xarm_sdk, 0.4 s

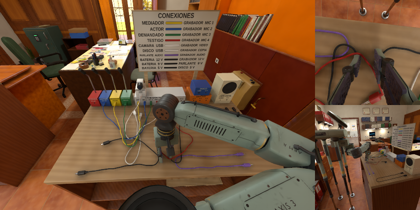R 463 -33 26, -14 -2 -99, -14 99 0, 28. Base. Head 0 41. Camera 240 0 505, 75 0 -66, 0 -100 0
arm.set_servo_cartesian([463.3, -32.8, 25.8, -179.8, -8.0, -171.9])
arm.set_gripper_position(195)
base.move(0.0, 0.0, 0.0)
head.move(0.1, 41.2)

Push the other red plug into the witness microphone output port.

arm.set_servo_cartesian([476.7, -32.5, 62.7, -180.0, -5.8, -170.9])
